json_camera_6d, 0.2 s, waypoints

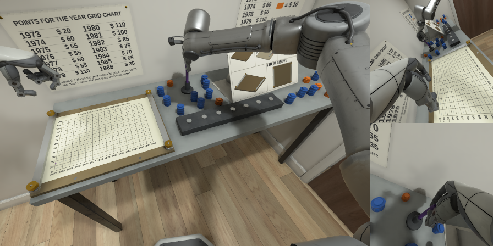R 12 -250 738, 0 68 74, -11 -73 67, 0, tips 18 39 122, 19 63 123, 7 47 75, -11 44 67. L -422 -95 482, -1 67 74, -78 46 -43, 20, tips 16 -25 122, 17 -76 123, 7 -47 80, -11 -44 71. Base. Camera 1275, 0 -67 -74
{"right": {"position": [0.012, -0.250, 0.738], "rotation": [-0.994, 0.081, -0.073, -0.109, -0.731, 0.673], "gripper": 0.000, "thumb": [0.018, 0.039, 0.122], "index": [0.019, 0.063, 0.123], "middle": [0.007, 0.047, 0.075], "ring": [-0.011, 0.044, 0.067]}, "left": {"position": [-0.422, -0.095, 0.482], "rotation": [0.630, 0.578, -0.518, -0.776, 0.464, -0.427], "gripper": 0.020, "thumb": [0.016, -0.025, 0.122], "index": [0.017, -0.076, 0.123], "middle": [0.007, -0.047, 0.080], "ring": [-0.011, -0.044, 0.071]}, "base": [0.000, 0.000, 0.000]}

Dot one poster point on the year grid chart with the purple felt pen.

{"right": {"position": [0.012, -0.250, 0.738], "rotation": [-0.994, 0.081, -0.074, -0.109, -0.732, 0.673], "gripper": 0.000, "thumb": [0.019, 0.049, 0.118], "index": [0.020, 0.052, 0.118], "middle": [0.007, 0.047, 0.072], "ring": [-0.011, 0.044, 0.064]}, "left": {"position": [-0.422, -0.095, 0.482], "rotation": [0.630, 0.578, -0.518, -0.776, 0.464, -0.427], "gripper": 0.020, "thumb": [0.015, -0.025, 0.122], "index": [0.017, -0.076, 0.123], "middle": [0.007, -0.047, 0.080], "ring": [-0.011, -0.043, 0.071]}, "base": [0.000, 0.000, 0.000]}
